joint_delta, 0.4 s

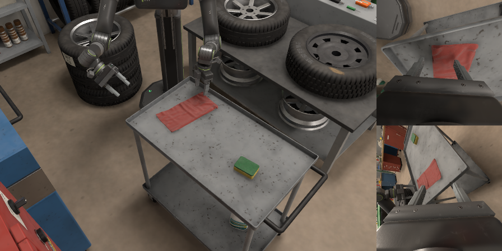R joints 34 16 80 62 -84 5, 641 -139 948, 29 73 -62, 26 -68 -68, 70. L joints 21 10 99 17 -112 131, 517 235 847, 11 -11 -99, 85 53 4, 76. Torso joints 747. Camera 1772 280 2001, -65 -6 -76, -6 100 -3

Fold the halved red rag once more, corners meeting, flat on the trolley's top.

L486491497472494520432
